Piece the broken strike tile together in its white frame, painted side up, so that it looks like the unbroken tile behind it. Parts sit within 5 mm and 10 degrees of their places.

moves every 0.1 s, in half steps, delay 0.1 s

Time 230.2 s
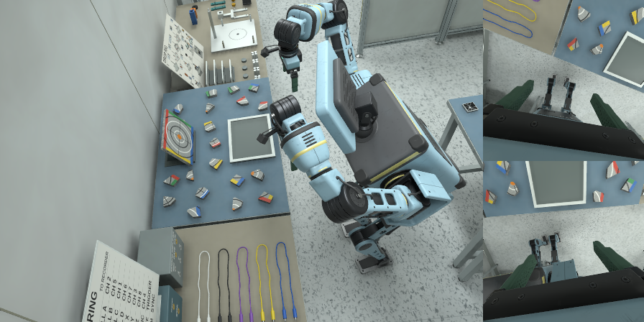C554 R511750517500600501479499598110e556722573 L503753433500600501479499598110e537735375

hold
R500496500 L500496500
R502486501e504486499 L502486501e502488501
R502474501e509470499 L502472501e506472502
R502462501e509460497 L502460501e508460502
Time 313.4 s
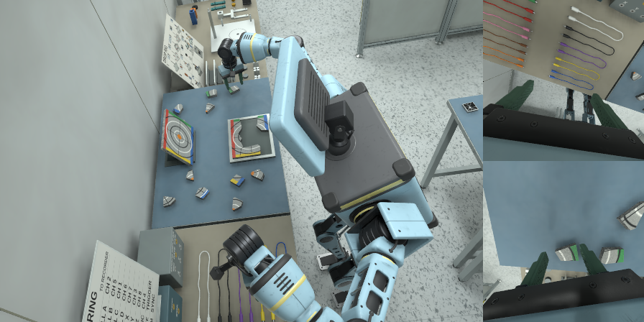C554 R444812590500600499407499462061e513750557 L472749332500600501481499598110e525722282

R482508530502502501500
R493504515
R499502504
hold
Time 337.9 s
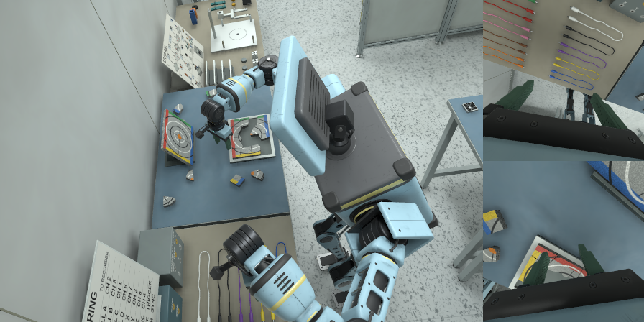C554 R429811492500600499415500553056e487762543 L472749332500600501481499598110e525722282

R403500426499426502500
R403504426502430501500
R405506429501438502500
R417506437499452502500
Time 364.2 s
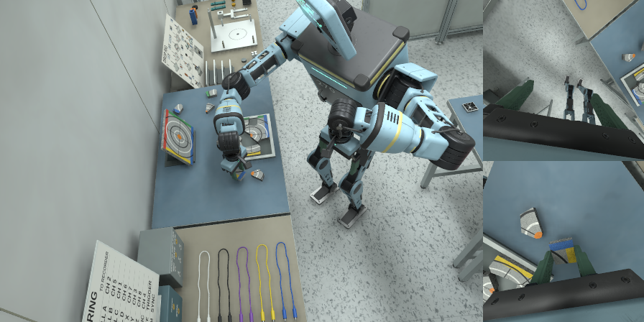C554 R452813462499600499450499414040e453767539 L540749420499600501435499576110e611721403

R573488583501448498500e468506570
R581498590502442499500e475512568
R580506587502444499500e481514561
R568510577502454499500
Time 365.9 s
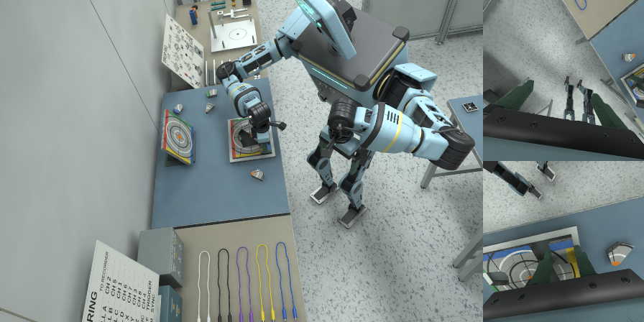C554 R478817492500600500507500400040e447773561 L540749420499600501435499576110e611722403

R500510500
R500510500
R500510500
R500510500
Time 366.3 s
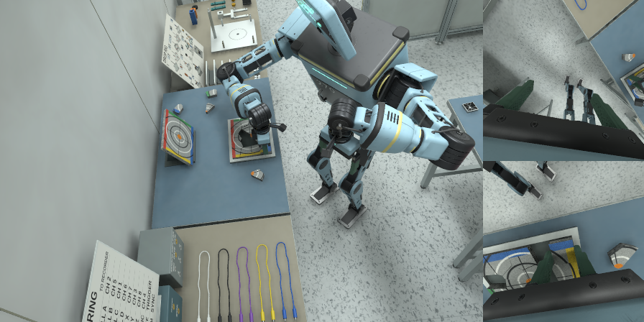C554 R478819492500600500507500400040e447774561 L540749420499600501435499576110e611722403

R501508498
R501506498
R501504498
hold
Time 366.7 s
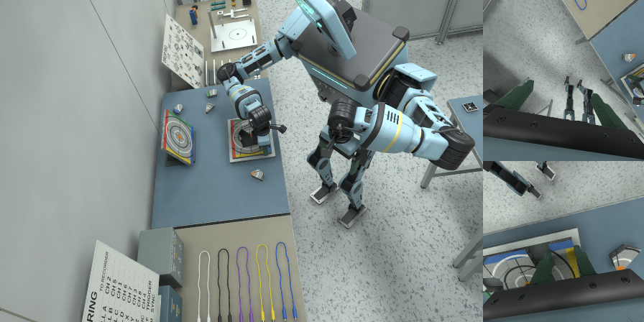C554 R478820491500600500507500400040e447775561 L540749420499600501435499576110e611722403

R500500500
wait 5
R500500500500500500527
hold
hold
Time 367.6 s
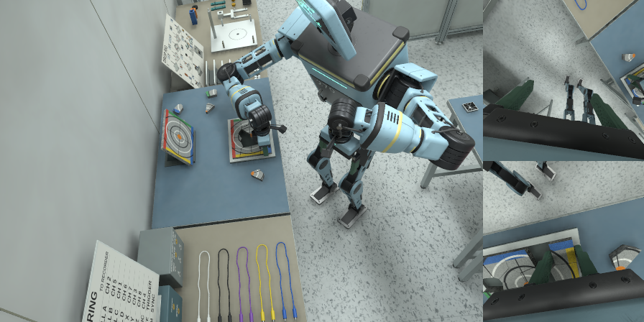C554 R478820491500600500507500400058e447775561 L540749420499600501435499576110e611722403

hold
R500496500
R499482502
R495468509500502500500
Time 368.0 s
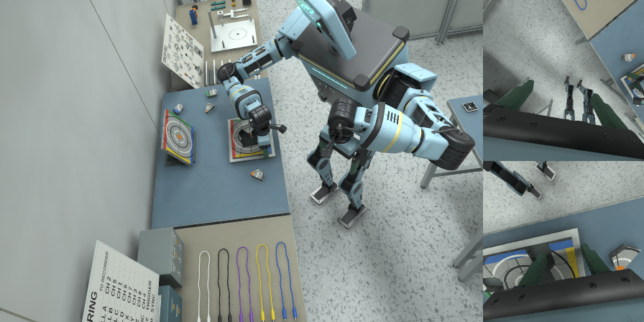C554 R478819491500600500507500400067e447774561 L540749420499600501435499576110e611722403

R480464530500508500500
R465468554500516500500
R448476580500524500500
R437486598500530500500
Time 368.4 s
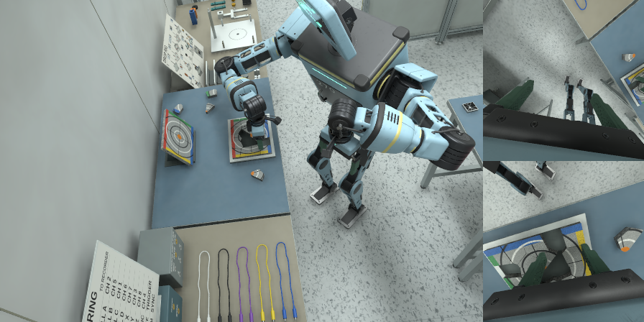C554 R471812503500600499495499400067e444770574 L540749420499600501435499576110e611722403

R432494605500534500500
R432500605502538499500
R432500605502542499500
R433500603500544500500
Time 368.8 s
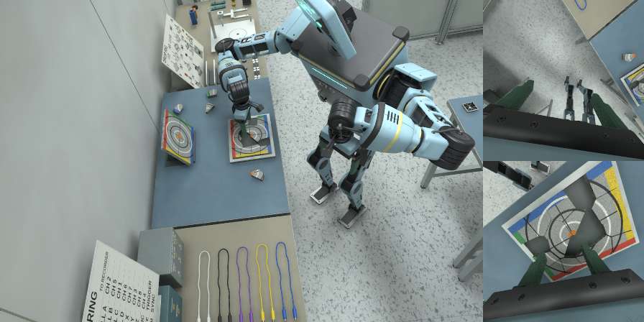C554 R456811526500600500467500406067e446766602 L540749420499600501435499576110e611722403

R432500605500546500500
R432500607502546501500
R432502605502544501500
R432500605500544500500
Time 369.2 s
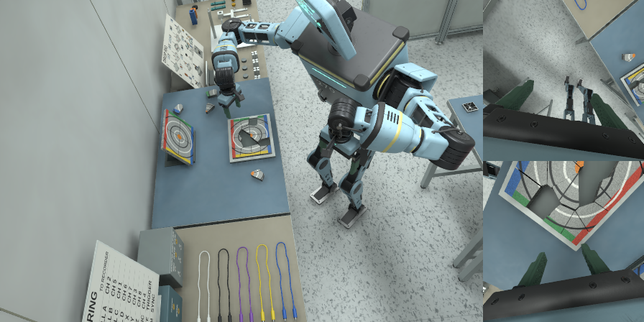C554 R441811549500600500436500423067e456757625 L540749420499600501435499576110e611722403

R432500605500544500500
R434500607500540500500
R434502605500536500500
R435502602502534501500
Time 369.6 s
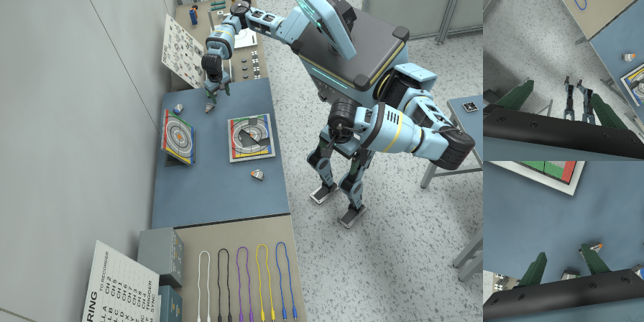C554 R426811573500600499416500446067e466748638 L540749420499600501435499576110e611722403

R444506587502526501500
R454506569500518500500
R468508551500512500500
R479508533501508502500e506504508
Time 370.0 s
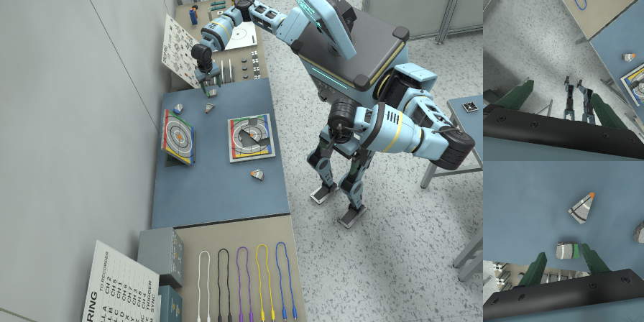C554 R416813589500600499408500460067e470744642 L540749420499600501435499576110e611722403

R491504516
hold
hold
R498502499
R498512499
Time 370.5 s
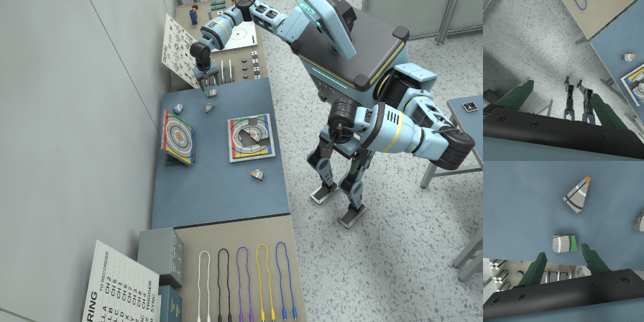C554 R415813591499600500408499462067e471745642 L540749420499600501435499576110e611722403

R500524500
R501532498
R501534498
R500526500
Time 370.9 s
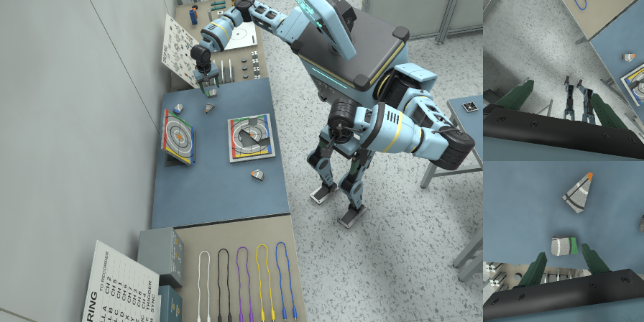C554 R415819591499600500408499462067e470746641 L540749420499600501435499576110e611722403

R500516500
R500508500
hold
hold
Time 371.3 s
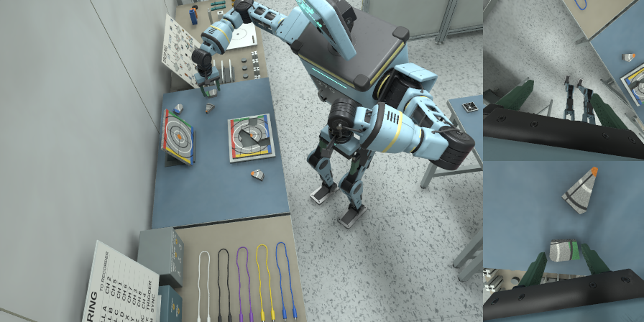C554 R415822591499600500408499462067e469746641 L540749420499600501435499576110e611722403

R500500500500500500460
R500500500500500500460
R500500500500500500460
R500500500500500500490
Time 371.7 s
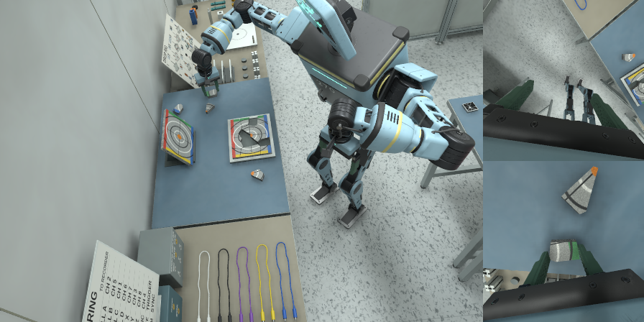C554 R415822591499600500408499462054e469746641 L540749420499600501435499576110e611722403

R500498500500500500490
R500486500500500500490
R502470499500502500500
R513458485500512500500
R528452469500524500500
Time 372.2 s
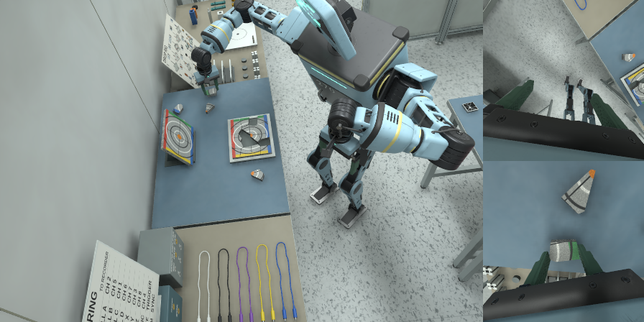C554 R415818590499600500407499463054e470745642 L540749420499600501435499576110e611722403

R550462446501544498500
R567476426499562498500
R570490423498572499500
R567496426500576500500
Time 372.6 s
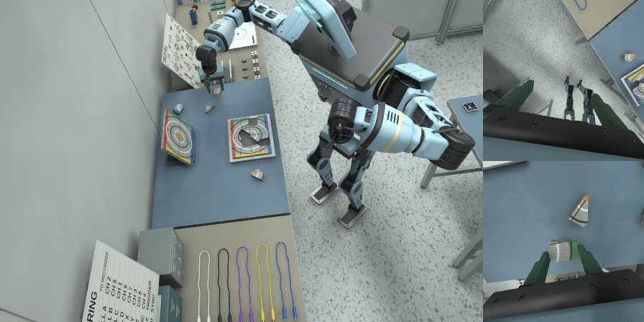C554 R425811579500600500400500493054e470745641 L540749420499600501435499576110e611722403

R563500429501578498500
R563500431499578498500
R561500431498578499500
R561500431500576500500
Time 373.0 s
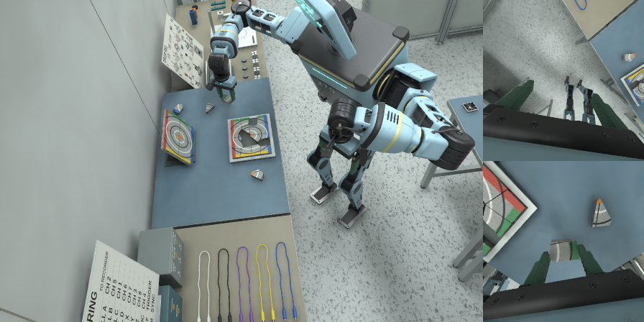C554 R439810564500600500413500550054e464749636 L540749420499600501435499576110e611722403

R560502433500574500500
R565502430498574499500e461530442
R568504427498574499500
R561506431500562500500
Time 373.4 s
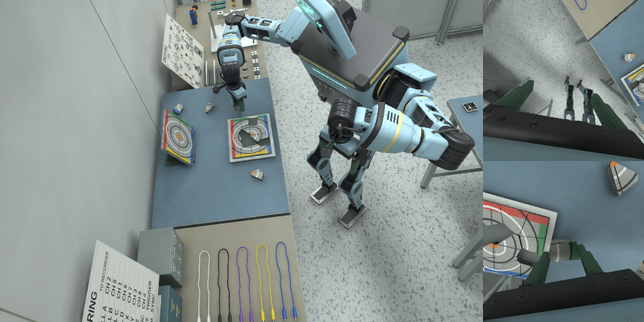C554 R455811546499600499460500592054e454758621 L540749420499600501435499576110e611722403

R554510441501546498500
R541510456498532499500
R528510471498520499500
R515506486500510500500
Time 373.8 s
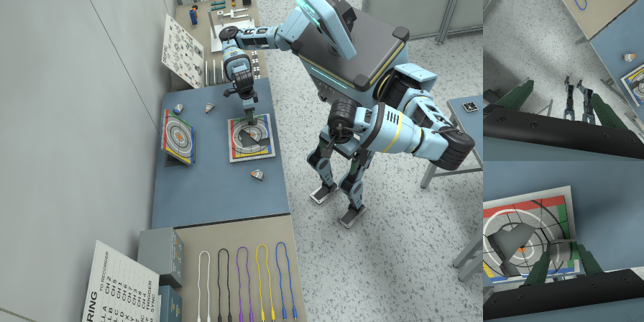C554 R466813535500600499491501600054e449765609 L540749420499600501435499576110e611722403

R506502495
hold
hold
hold
R498504501
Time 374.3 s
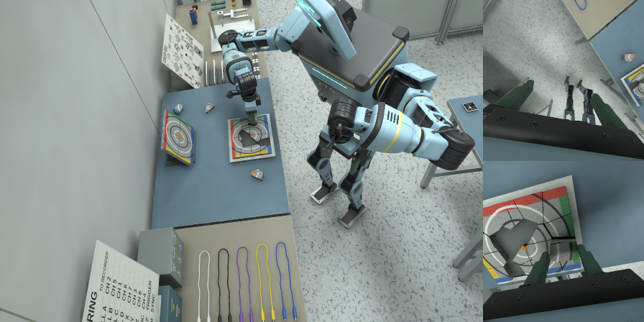C554 R467813533500600499494501600054e448766608 L540749420499600501435499576110e611722403

R498506501
R500508500
R500510500
R500510500
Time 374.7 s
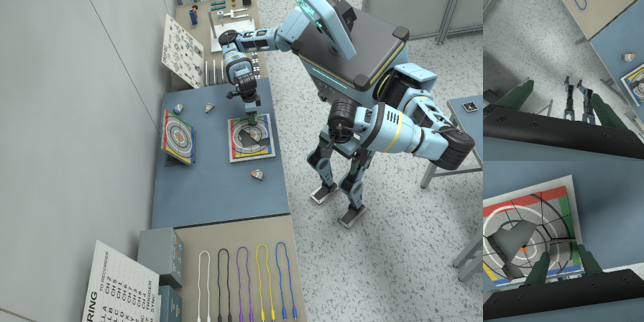C554 R467815534500600500494500600054e449767608 L540749420499600501435499576110e611722403

R500506500
R500506500
R500508500
R500510500
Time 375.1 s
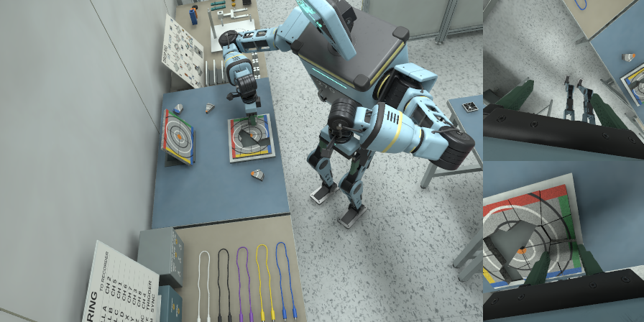C554 R467817534500600499494501600054e449767608 L540749420499600501435499576110e611722403

R500510500
R500506500
R500502500
hold
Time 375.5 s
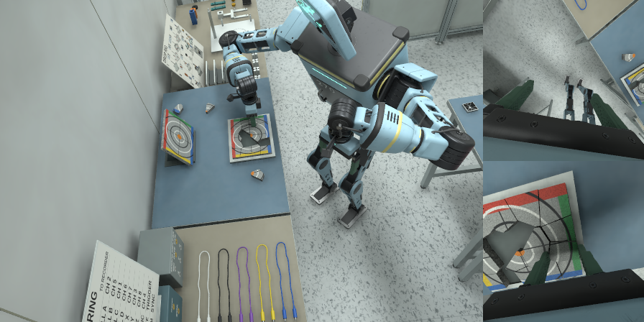C554 R467819534500600499494501600054e449768608 L540749420499600501435499576110e611722403

hold
R500500500500500500512
hold
hold
hold
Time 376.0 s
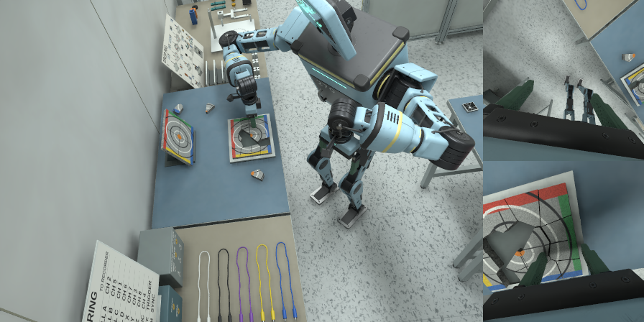C554 R467819534500600499494501600066e449768608 L540749420499600501435499576110e611722403

hold
R500488500
R495474503
R472470510500504500500
R445472521500508500500
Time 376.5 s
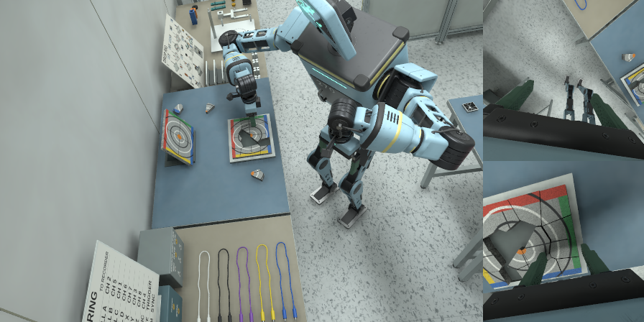C554 R466815534500600499494501600066e449766610 L540749420499600501435499576110e611722403

R419480534500514500500
R398488540500518500500
R388496543500522500500e515472538
R388498545500524500500e513476531
